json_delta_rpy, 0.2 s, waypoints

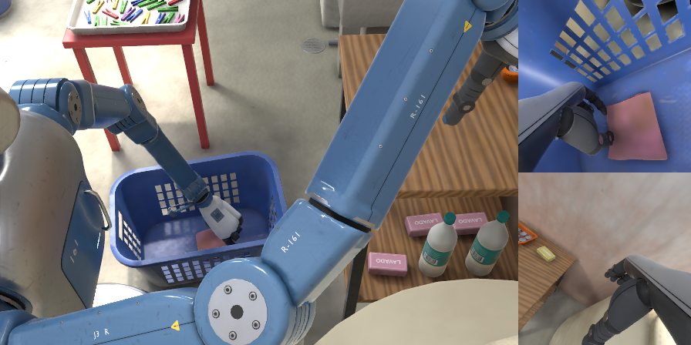R 862 23 1228, 0 0 -100, 100 0 0, 136, tips 21 -16 175, 30 148 177, 6 149 178, -18 150 173, -40 147 146. L 330 569 34, 15 23 -96, -66 75 8, 20, tips 19 -45 176, 29 -111 178, 9 -62 96, -14 -59 85, -30 -57 77. Camera 538 -541 1830, -4 61 -79, 100 1 -5

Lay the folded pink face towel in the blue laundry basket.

{"right": {"position": {"x": 0.1, "y": 0.2, "z": 0.0}, "rotation": {"roll": 0.0, "pitch": -0.1, "yaw": 0.0}, "index": {"index_x": 0.0, "index_y": -0.1, "index_z": 0.0}, "ring": {"ring_x": 0.0, "ring_y": -0.1, "ring_z": 0.0}}, "left": {"position": {"x": -0.3, "y": 0.5, "z": -2.1}, "rotation": {"roll": 0.2, "pitch": 0.2, "yaw": 0.0}, "grip": 0.20, "thumb": {"thumb_x": 0.3, "thumb_y": 6.7, "thumb_z": 0.3}, "index": {"index_x": 0.4, "index_y": -1.8, "index_z": 0.3}, "middle": {"middle_x": 0.0, "middle_y": 0.2, "middle_z": -0.6}, "ring": {"ring_x": -0.1, "ring_y": 0.0, "ring_z": -0.1}, "little": {"little_x": 0.6, "little_y": 0.0, "little_z": 0.2}}}
